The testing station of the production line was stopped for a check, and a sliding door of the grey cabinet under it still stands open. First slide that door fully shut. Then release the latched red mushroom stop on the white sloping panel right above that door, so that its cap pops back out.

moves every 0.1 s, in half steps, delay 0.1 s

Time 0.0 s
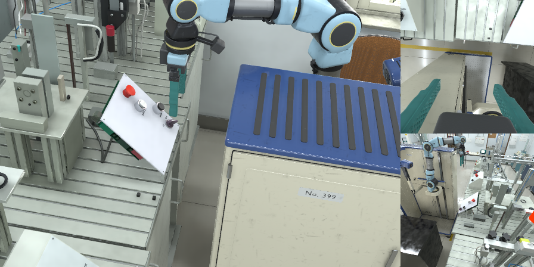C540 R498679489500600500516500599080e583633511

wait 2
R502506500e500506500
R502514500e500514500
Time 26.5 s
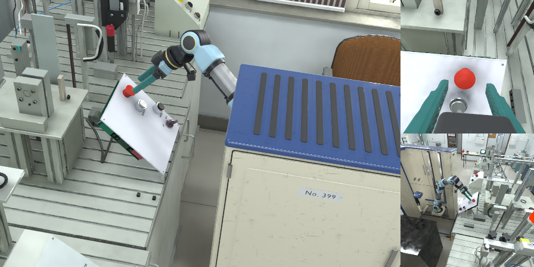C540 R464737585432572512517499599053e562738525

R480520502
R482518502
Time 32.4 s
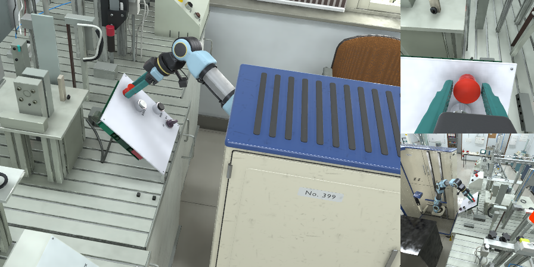C540 R459742585432572511518502598052e561738525

hold
hold
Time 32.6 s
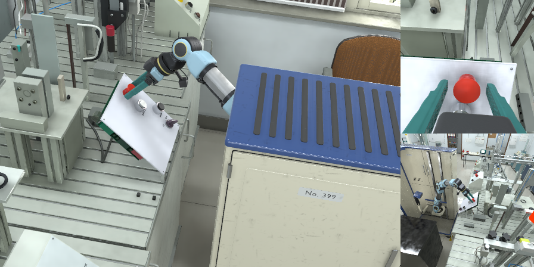C540 R459742585432572511518502598058e561738525

R508490498
R520480496502498500505
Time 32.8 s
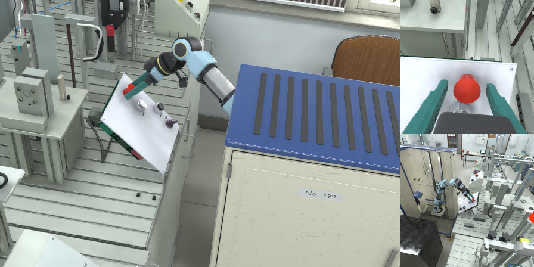C540 R459741585432572511518502598058e562738525

R528472496
R528470496500500500508
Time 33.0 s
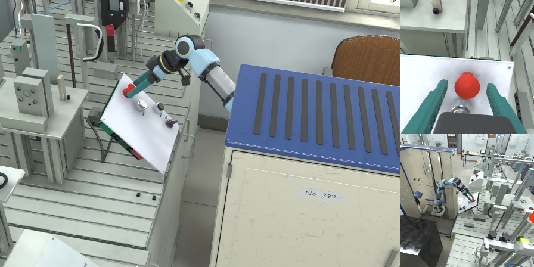C540 R462738584431572512517501598063e563737525

R532466496
R536462496500500500504
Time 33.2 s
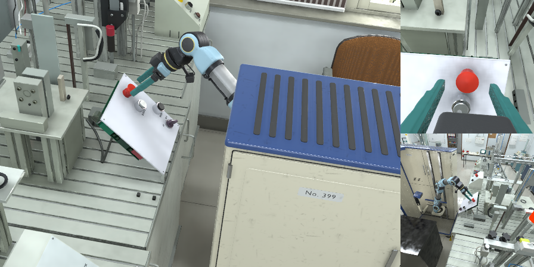C540 R466735584431572512518501598067e564737525

R538460494
R536460494500500498504
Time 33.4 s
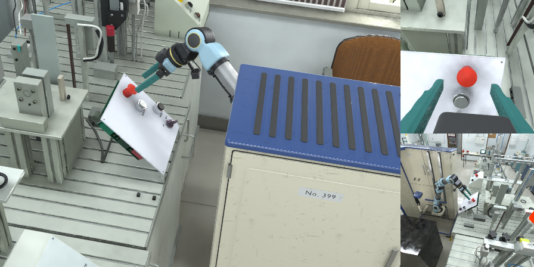C540 R470731583431572512518501598071e566737526

R536460494
R536462494500500500503
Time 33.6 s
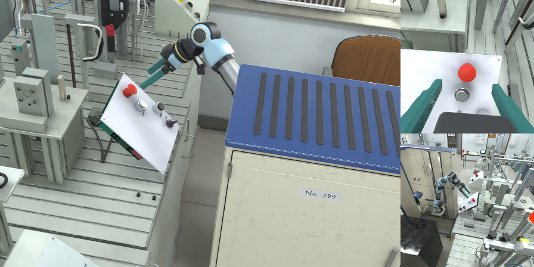C540 R474726583432572512518501598075e566737526

R534464494
R530468496
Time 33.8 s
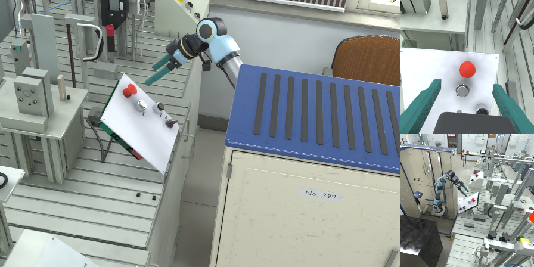C540 R478722582432572512518501598078e566737527

R524476496
R520482498
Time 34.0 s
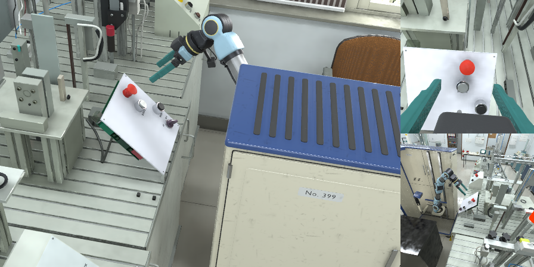C540 R480719581432572512518501598078e566737528

R510488498
hold
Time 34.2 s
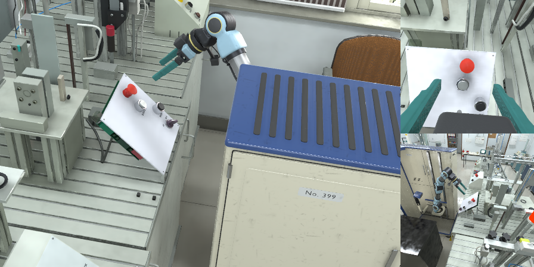C540 R482718581432572512518501598078e566737529

hold
R502498500
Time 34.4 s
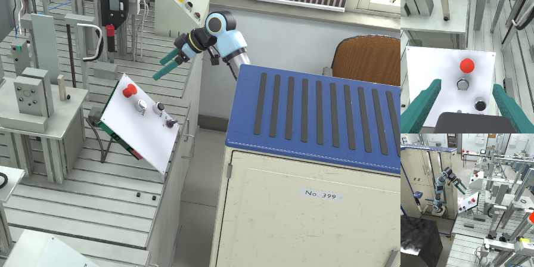C540 R481718581432572512518501598078e566737529

hold
hold
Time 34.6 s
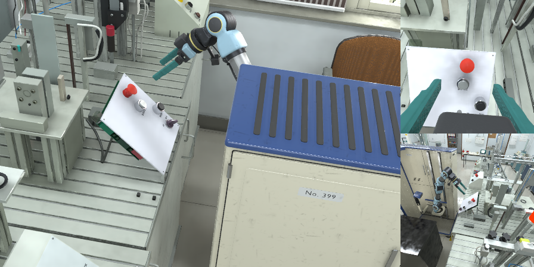C540 R482718581432572512518501598078e566737529

hold
hold
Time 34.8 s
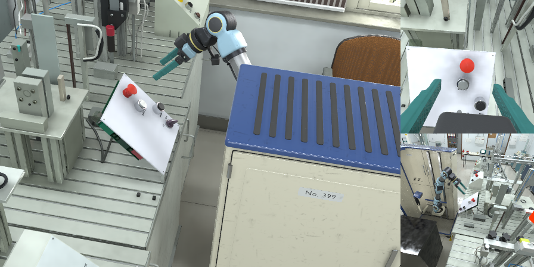C540 R482718581432572512518501598078e566737529

hold
hold
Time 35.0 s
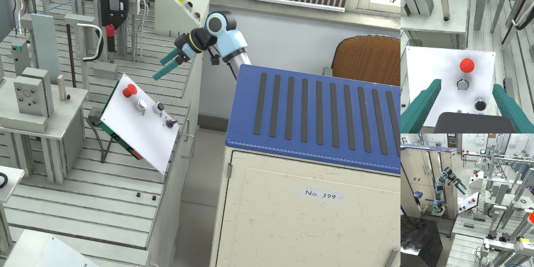C540 R482718581432572512518501598078e566737529

done
